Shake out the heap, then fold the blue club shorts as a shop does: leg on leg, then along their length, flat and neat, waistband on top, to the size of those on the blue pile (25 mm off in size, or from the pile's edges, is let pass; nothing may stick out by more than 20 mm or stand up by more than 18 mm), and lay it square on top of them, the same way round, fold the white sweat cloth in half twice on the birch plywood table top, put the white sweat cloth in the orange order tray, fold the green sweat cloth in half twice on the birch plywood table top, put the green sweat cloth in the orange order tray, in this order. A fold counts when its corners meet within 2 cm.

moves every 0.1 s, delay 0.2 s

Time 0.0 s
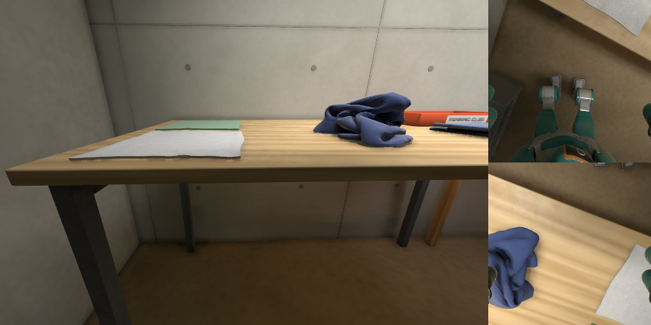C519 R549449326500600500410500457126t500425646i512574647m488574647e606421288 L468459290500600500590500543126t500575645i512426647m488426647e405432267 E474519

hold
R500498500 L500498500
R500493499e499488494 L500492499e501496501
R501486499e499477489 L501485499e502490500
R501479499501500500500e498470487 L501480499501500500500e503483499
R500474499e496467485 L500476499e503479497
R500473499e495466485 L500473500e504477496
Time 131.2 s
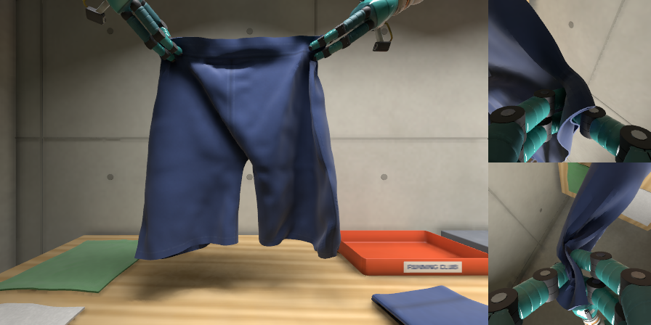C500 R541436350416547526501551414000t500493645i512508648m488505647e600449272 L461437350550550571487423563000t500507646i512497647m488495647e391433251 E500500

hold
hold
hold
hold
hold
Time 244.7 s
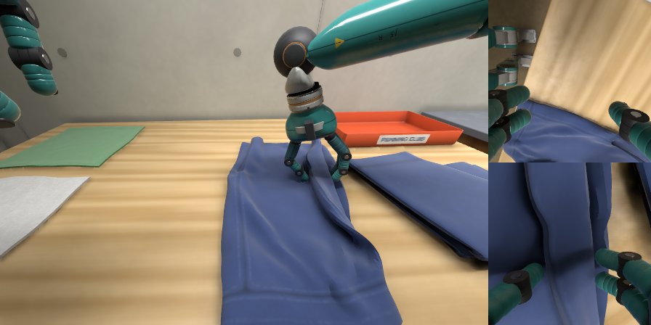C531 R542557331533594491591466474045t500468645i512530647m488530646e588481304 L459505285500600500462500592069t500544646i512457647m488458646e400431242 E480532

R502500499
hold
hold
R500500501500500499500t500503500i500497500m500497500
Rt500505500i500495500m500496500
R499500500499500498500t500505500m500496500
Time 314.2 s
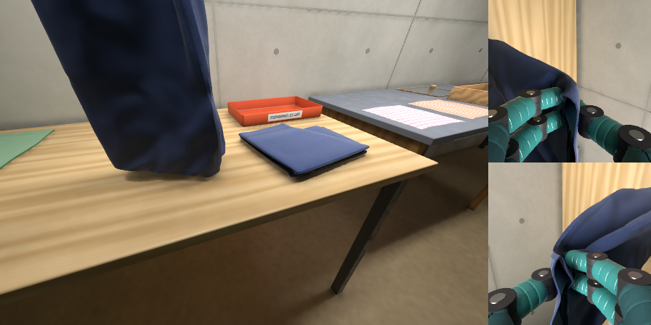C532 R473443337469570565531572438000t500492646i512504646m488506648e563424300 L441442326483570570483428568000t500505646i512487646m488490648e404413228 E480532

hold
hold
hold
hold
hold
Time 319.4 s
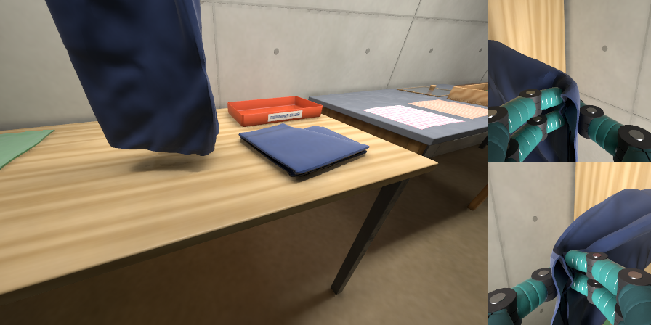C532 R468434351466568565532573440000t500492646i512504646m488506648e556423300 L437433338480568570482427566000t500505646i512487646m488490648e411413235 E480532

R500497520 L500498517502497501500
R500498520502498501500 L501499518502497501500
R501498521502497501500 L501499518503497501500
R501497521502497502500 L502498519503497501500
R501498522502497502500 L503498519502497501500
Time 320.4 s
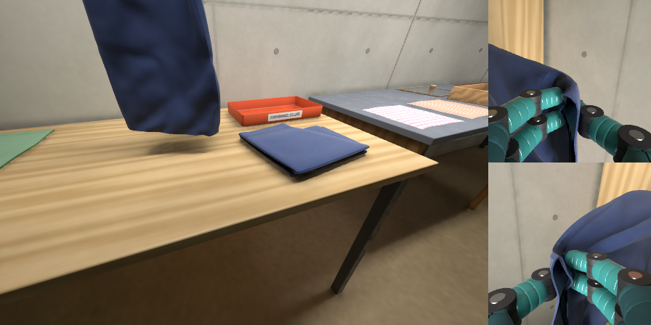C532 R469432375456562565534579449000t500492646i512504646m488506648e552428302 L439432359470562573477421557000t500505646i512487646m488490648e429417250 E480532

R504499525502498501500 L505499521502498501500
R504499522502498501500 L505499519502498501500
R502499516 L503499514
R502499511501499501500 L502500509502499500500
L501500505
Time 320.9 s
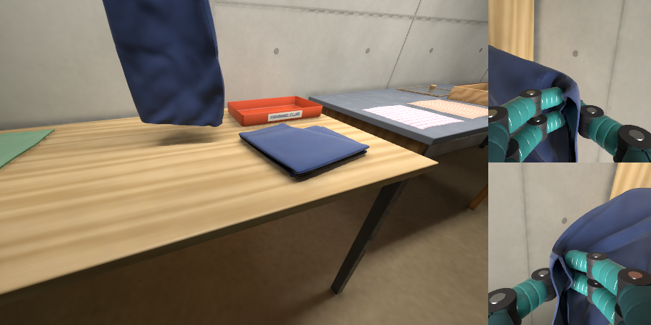C532 R470432387452559565535581452000t500492646i512504646m488506648e545431301 L441431370467560573476420555000t500505646i512487646m488490648e445424259 E480532

R500499501501500500500
L500499500
hold
hold
B500499500
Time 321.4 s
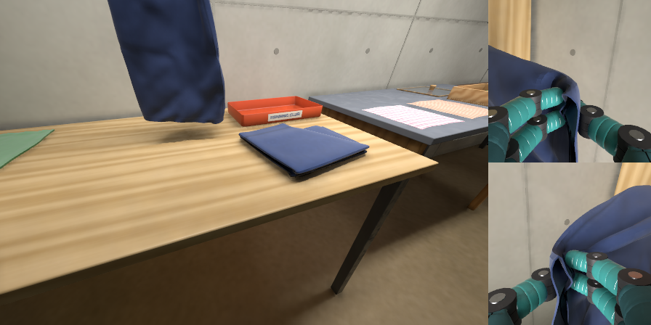C532 R470431388452559565535581453000t500492646i512504646m488506648e544431301 L441431371467559574476419553000t500505646i512487646m488490648e447425260 E480532

B500496500
B500492500
B500488500
B500484500
B500479499
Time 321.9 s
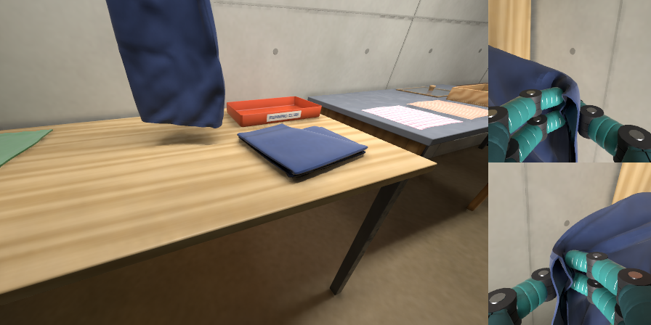C533 R470432389452559566534581453000t500492646i512504646m488506648e544432301 L441432372467559574476419553000t500505646i512487646m488490648e447425260 E480532

B501475499
B501473500
B500470500
B500467499
B500465499
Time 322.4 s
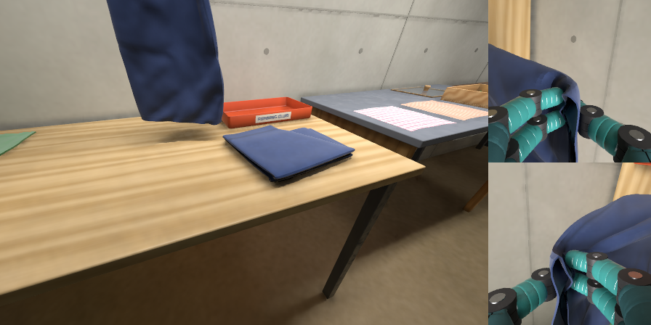C532 R472434387453559566534581452000t500492646i512504646m488506648e545433299 L443434370467559574476419554000t500505646i512487646m488490648e448427258 E480532

R502499500 B500464499
B500463500
B500462500
B500462499
B501463499
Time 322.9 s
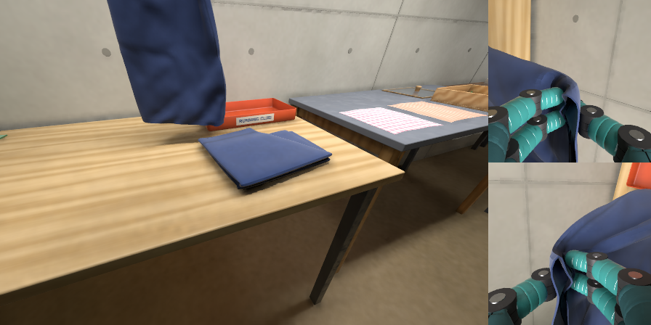C531 R471430386452559566534581453000t500492646i512504646m488506648e544429298 L442430369467559574476419554000t500505646i512487646m488490648e447423258 E480532

B501464499
B500466500
B500468500
B500470499
B500473499
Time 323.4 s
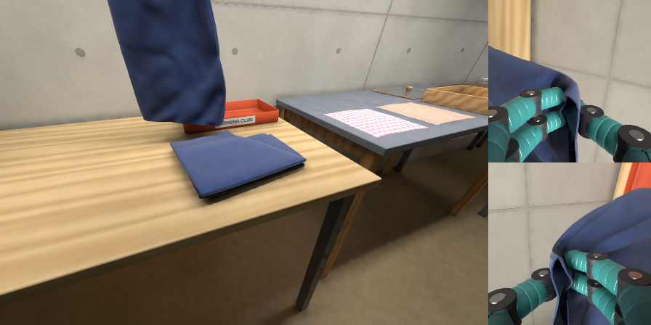C532 R473433388452559565534581453000t500492646i512504646m488506648e547433301 L444433371467559574476419554000t500505646i512487646m488490648e450426260 E480532

B500477500
B500481500
B500484500
B500488500
B500493500
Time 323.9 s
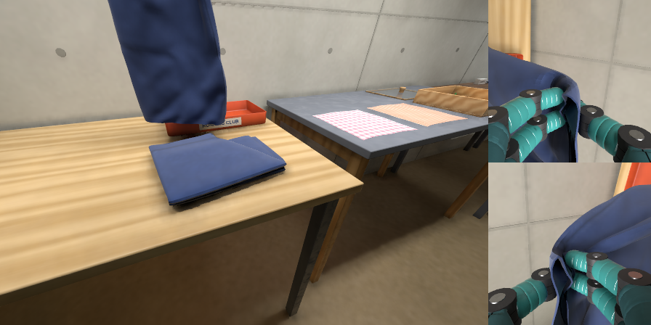C532 R471433386452558565534581453000t500492646i512504646m488506648e545432299 L442433369467559574476419553000t500505646i512487646m488490648e448426258 E480532

hold
hold
hold
hold
hold
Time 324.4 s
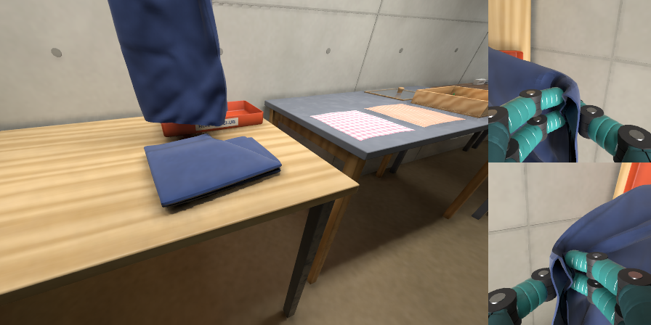C532 R469433387452559566534581453000t500492646i512504646m488506648e543433299 L440433370467559574476419553000t500505646i512487646m488490648e446426258 E480532

R501500500
hold
hold
hold
hold
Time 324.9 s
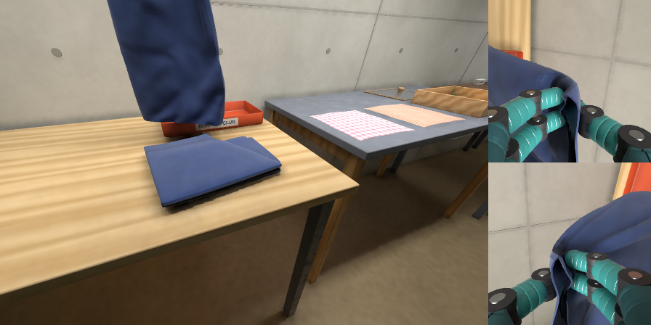C532 R469433387452558566534581453000t500492646i512504646m488506648e543433299 L440433370467559574476419554000t500505646i512487646m488490648e446426258 E480532

hold
hold
hold
hold
hold
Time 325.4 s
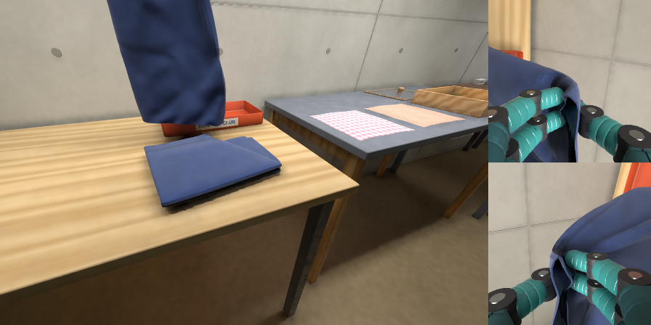C532 R470433387452558566534581453000t500492646i512504646m488506648e543433299 L440433370467559574476419554000t500505646i512487646m488490648e446426258 E480532

hold
hold
hold
hold
hold
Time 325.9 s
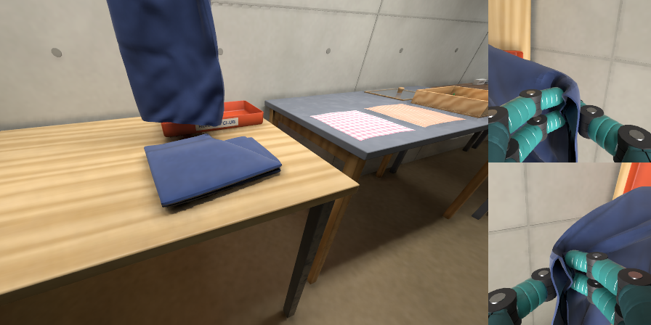C532 R470433387452558566534581453000t500492646i512504646m488506648e543433299 L440433370467559574476419554000t500505646i512487646m488490648e446426258 E480532

hold
hold
hold
hold
hold
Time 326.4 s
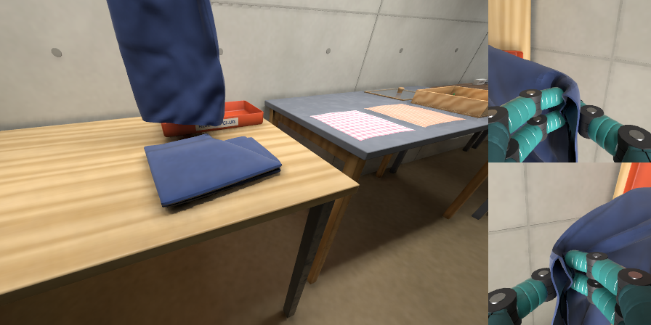C532 R470433387452558566534581453000t500492646i512504646m488506648e543433299 L440433370467559574476419554000t500505646i512487646m488490648e446426258 E480532

hold
hold
hold
hold
hold
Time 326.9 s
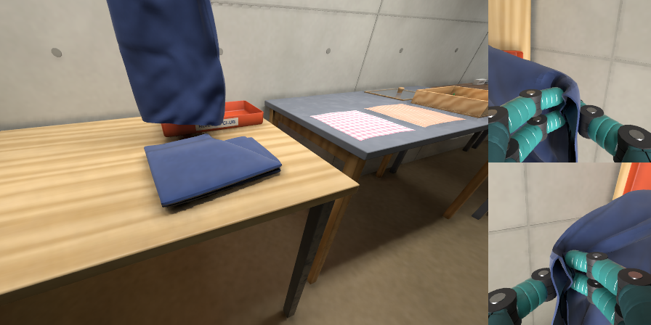C532 R470433387452558566534581453000t500492646i512504646m488506648e543433299 L440433370467559574476419554000t500505646i512487646m488490648e446426258 E480532

hold
hold
hold
hold
hold
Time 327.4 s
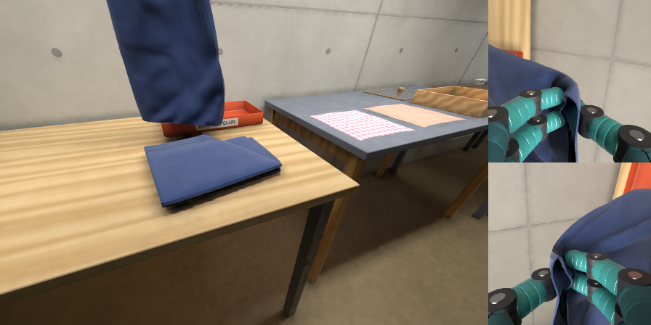C532 R470433387452558566534581453000t500492646i512504646m488506648e543433299 L440433370467559574476419554000t500505646i512487646m488490648e446426258 E480532

hold
hold
hold
hold
hold
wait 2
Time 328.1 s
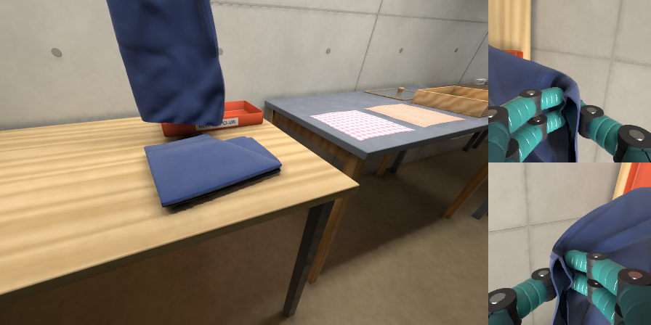C532 R470433387452558566534581453000t500492646i512504646m488506648e543433299 L440433370467559574476419554000t500505646i512487646m488490648e446426258 E480532

hold
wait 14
R500504499 L500504499
R499509497499500499500 L501510498499500500500
R499515496 L501515496498500499500
R500518495498499499500 L502518494498500499500
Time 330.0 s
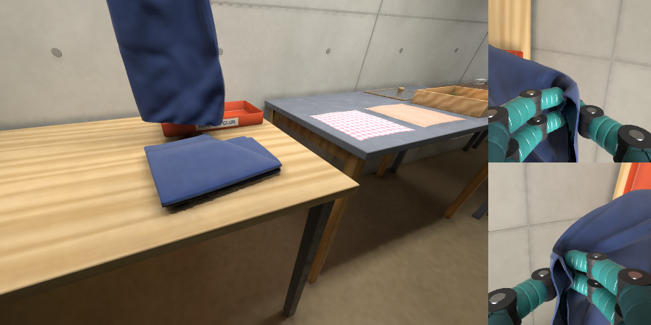C532 R470435386453559565535581452000t500492646i512504646m488506648e544433300 L441435370467559574476419554000t500505646i512487646m488490648e444426258 E480532

R502521494497499498500 L503520493497499499500
R503520492497500497500 L504521493496499498500
R505522491496500497500 L505522491496500498500
R506522490496500497500 L506522490496500498500
R506521488496500497500 L506520489495500498500
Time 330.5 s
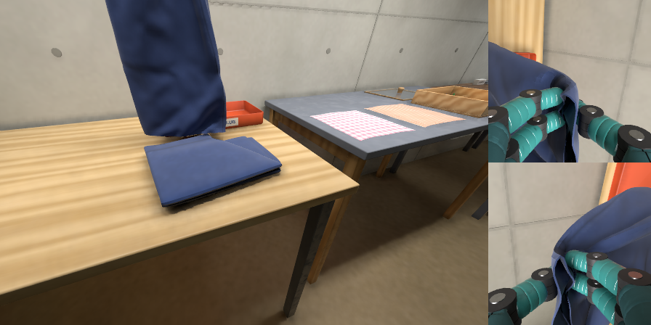C532 R471446383455564562538577448000t500492646i512504646m488506648e551438303 L443446366468564570474423558000t500505646i512487646m488490648e436427257 E480532

R507518488496500497500 L507519489495500498500
R508516487496500498500 L508516487496500498500e492497496
R509514485496500498500 L509514485496500498500
R510511483497500498500 L510511483497500498500t500483491i500510496m500517493
R510510481497499498500 L511511481497500498500t500484491m500516493
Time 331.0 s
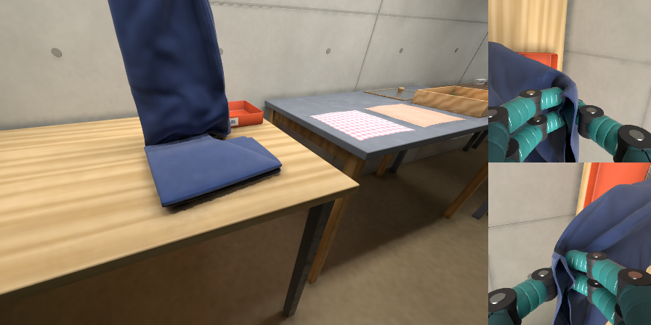C532 R474456377458570558541572444000t500492646i512504646m488506648e559440305 L446456360470570565471428563000t500505646i512487646m488490648e431426255 E480532

R511510480497499498500 L510510480497500499500t500485492i500509497
R511509480497500498500 L511510480496500499500
R511509480497500498500 L512509480496500498500
R511510480497500498500 L512509480497500498500
R512510480497500498500 L511510480497500499500e495494494
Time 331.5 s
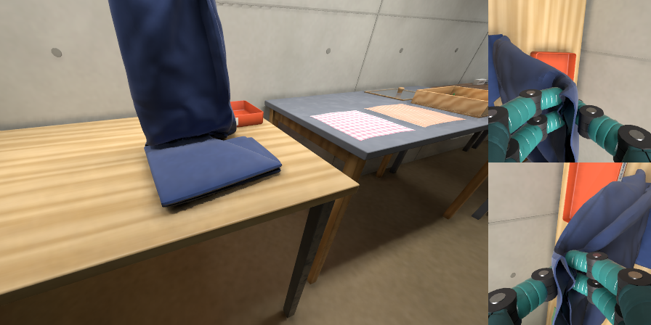C532 R480462366460574554544567440000t500492646i512504646m488506648e569441305 L452462350472574561469433568000t500505646i512487646m488490648e426425252 E480532

R511511481497500498500 L511511481497500499500
R510511481497500498500 L512512481497500499500
R510511481497500498500 L511512481497500498500
R510511482 L510512482497500498500
R510512482498500498500 L509512482497500499500i500509496
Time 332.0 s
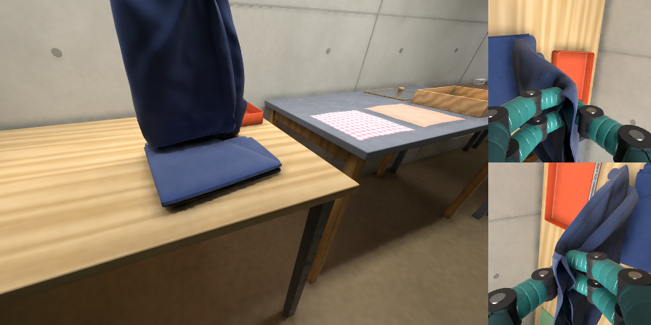C532 R486468356463578551546563437000t500492646i512504646m488506648e577442304 L458468339474578557468437571000t500505646i512487646m488490648e423423250 E480532

R511512482497500498500 L510512482497500499500
R511512482497500498500 L510512482497500499500
R510512482497500498500 L510512482497500499500
R509512482497499498500 L510512482497500499500e499497497
R509511484 L509511484497500499500
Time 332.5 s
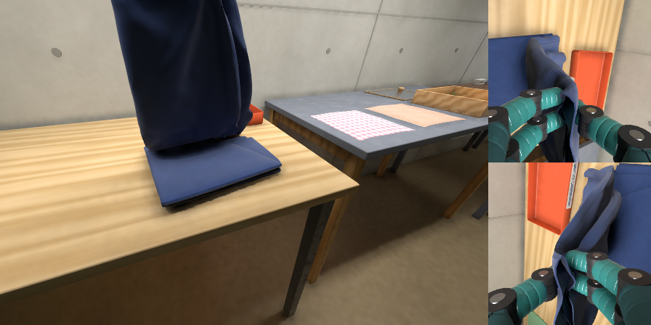C532 R492474346466581548548559435000t500492646i512504646m488506648e584443303 L464475329476581553467442574000t500505646i512487646m488490648e421423249 E480532

R508510486498500499500 L508509486498500499500
R506508489 L506508489498500499500
R504505493499500499500 L503505493
R502502496499500499500 L502503497
L501501499
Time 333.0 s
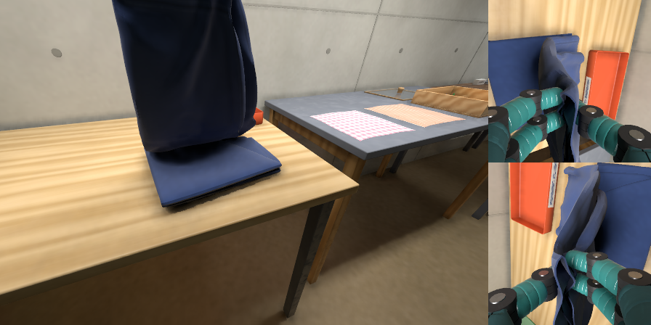C532 R496480338467583545549556433000t500492646i512504646m488506648e588445302 L468480322477584550466445576000t500505646i512487646m488490648e421423249 E480532

hold
Lm500515493
hold
R500500500
L500499499
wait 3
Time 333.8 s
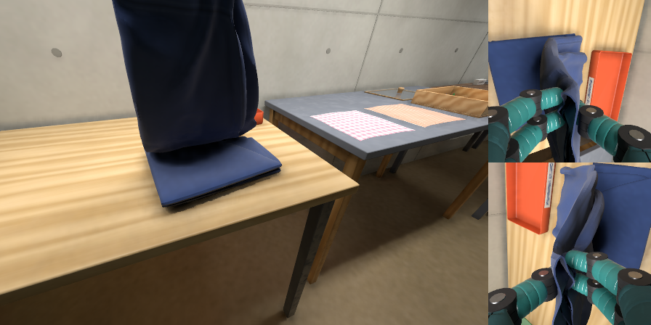C532 R496481338468584544550555433000t500492646i512504646m488506648e588445302 L468480321477584550465445576000t500505646i512487646m488490648e421423249 E480532

hold
R502502496 L502502496499500500500
R505505492499500499500 L504505492499500499500
R508509488498500499500 L507509488498500499500
R510511485497500499500 L509512485497500499500
R511513483497500498500 L511514483497500498500
R511515482497500498500e509499496 L511515482497500498500
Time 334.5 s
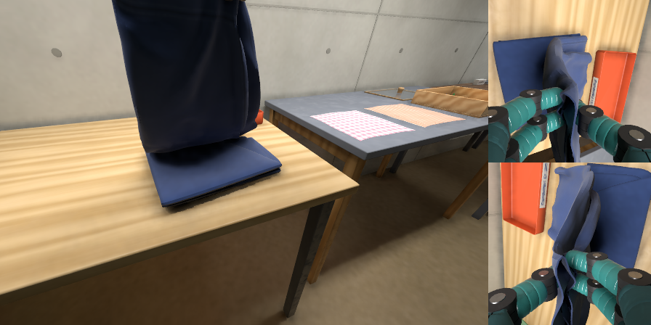C532 R499484334469585543550553432000t500492646i512504646m488506648e591446301 L470483317478585548465448578000t500505646i512487646m488490648e421423249 E480532

R511516481497500498500 L511516482496500498500
R511515481497500498500 L511516482496500499500e504500502
R512515482497500497500 L511515482497500499500
R512516482497500497500 L511515482497500498500
R511517482496500498500 L511517482496499498500
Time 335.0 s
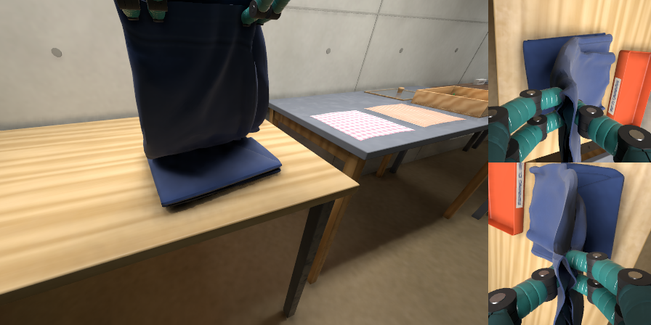C532 R505492324472588538552547429000t500492646i512504646m488506648e596446299 L476492307481588543464453581000t500505646i512487646m488490648e422424250 E480532

R510516482496500498500 L510517483496499499500
R510516483496500498500 L511517483496500498500
R510516483496500497500 L511517482496500498500
R510517483496500496500 L510517482495500498500
R510517483495500496500 L509517483495500497500
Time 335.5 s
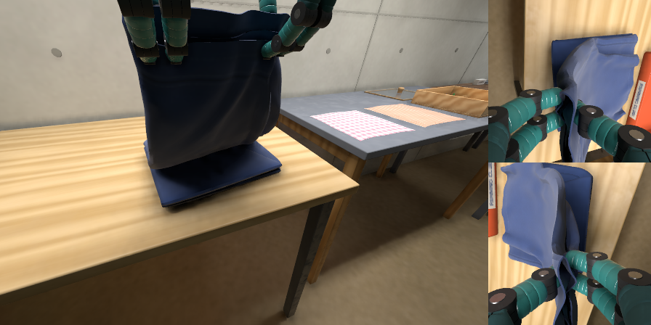C532 R511501314476591532554540426000t500492646i512504646m488506648e600449298 L482501298484592537462460583000t500505646i512487646m488490648e424428253 E480532

R510517483494500497500 L509517483494500497500
R510517483495500497500 L509517484494500498500
R510517483495500496500 L510518483494500498500e506507506
R509517484495500496500 L509518483495500497500
R508517485495500497500 L509516485495500497500
